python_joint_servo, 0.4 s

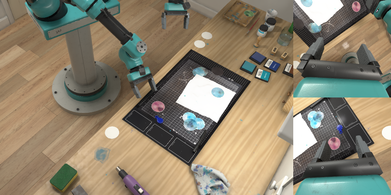R joints -16 61 75 78 -27 99, 813 -30 115, 79 -4 -62, -5 -100 0, 70. L joints -5 26 109 -10 16 164, 656 232 263, 49 -30 -82, -43 -90 7, 94. Camera 1461 -536 1175, -47 37 -80, 56 82 5
right.servo_j([-0.273, 1.057, 1.309, 1.364, -0.479, 1.729])
right.gripper.move(0.070)
left.servo_j([-0.093, 0.455, 1.906, -0.169, 0.279, 2.871])
left.gripper.move(0.094)

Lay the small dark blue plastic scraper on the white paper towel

right.servo_j([-0.253, 0.884, 1.554, 1.245, -0.577, 1.920])
right.gripper.move(0.082)
left.servo_j([-0.123, 0.612, 1.717, 0.177, 0.143, 2.589])
